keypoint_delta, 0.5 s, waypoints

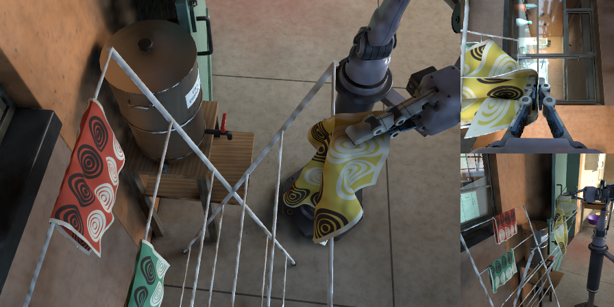R 144 496 307, -92 2 -40, -3 -100 3, 2. Camera 1940, -4 87 50, 100 4 0

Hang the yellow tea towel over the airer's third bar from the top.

R375444556540571470524585475
